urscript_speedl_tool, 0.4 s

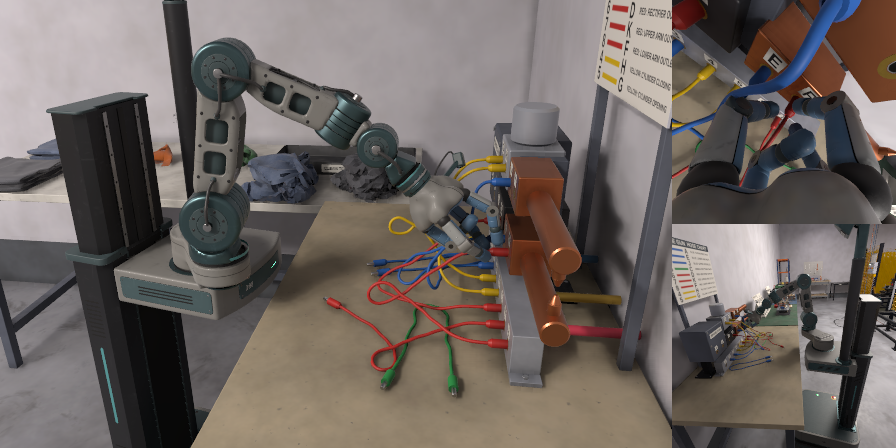R 250 436 937, 70 69 -15, -21 -1 -98, 25, tips 0 -22 157, 29 0 157, 0 23 157, 23 0 98. Base. Camera 601, -1 38 93, 100 2 0

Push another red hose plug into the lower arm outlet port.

speedl(in_tool([-0.007, 0.023, -0.096, 0.00, 0.00, 0.00]), a=5)
rq_move(214)
set_thumb([0.000, 0.000, 0.000])
set_index([0.000, 0.000, 0.000])
set_middle([0.000, 0.000, 0.000])
set_ring([0.000, 0.000, 0.000])
set_base([0.000, 0.000, 0.000])
